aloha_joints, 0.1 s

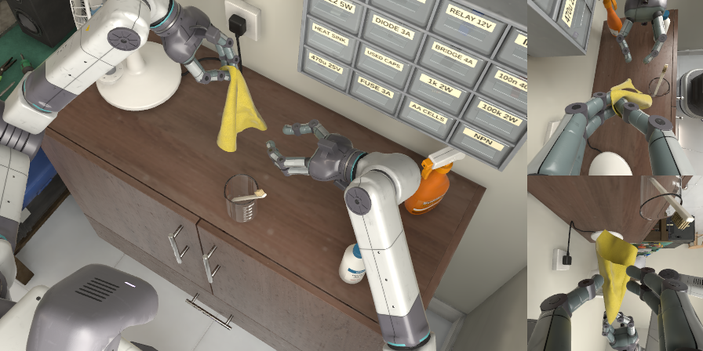R joints 62 23 -37 107 88 -66 -123, 627 56 1025, 8 92 -37, -100 5 -8, 30, tips 0 -24 146, 12 23 147, -12 23 147. L joints 85 41 -35 108 87 -101 59, 640 185 1135, 31 -46 -83, -95 -8 -31, 0, tips 0 8 146, 12 -3 148, -12 -5 147. Torso joints 170. Camera 118 -215 1950, 41 25 -88, 53 -85 1
[1.490, 0.722, -0.602, 1.889, 1.517, -1.771, 1.024, 0.00, 0.000, 0.008, 0.146, 0.012, -0.003, 0.148, -0.012, -0.005, 0.147, 1.080, 0.407, -0.638, 1.862, 1.536, -1.157, -2.141, 0.24, 0.000, -0.024, 0.146, 0.012, 0.023, 0.147, -0.012, 0.023, 0.147, 0.170]

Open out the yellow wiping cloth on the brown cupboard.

[1.490, 0.722, -0.602, 1.889, 1.517, -1.771, 1.024, 0.00, 0.000, -0.002, 0.142, 0.012, 0.005, 0.145, -0.012, 0.001, 0.144, 1.080, 0.407, -0.638, 1.862, 1.536, -1.157, -2.141, 0.24, 0.000, -0.024, 0.146, 0.012, 0.023, 0.147, -0.012, 0.023, 0.147, 0.170]
